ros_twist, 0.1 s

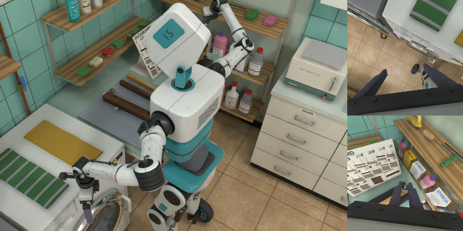R 401 -762 1125, 48 -32 -82, -55 -83 0, 21. L 150 517 947, 0 0 -100, 64 -77 -1, 128. Base. Camera -519 990 2254, 38 -60 -71, -82 -57 5

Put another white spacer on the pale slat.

right_twist: {linear: {x: 0.001, y: 0.000, z: -0.103}, angular: {x: 0.07, y: 0.02, z: 0.00}}
right_gripper: {position: 0.000}
left_twist: {linear: {x: 0.000, y: 0.000, z: 0.000}, angular: {x: 0.00, y: 0.00, z: 0.00}}
left_gripper: {position: 0.128}
cmd_vel: {linear: {x: 0.000, y: 0.000}, angular: {z: 0.00}}
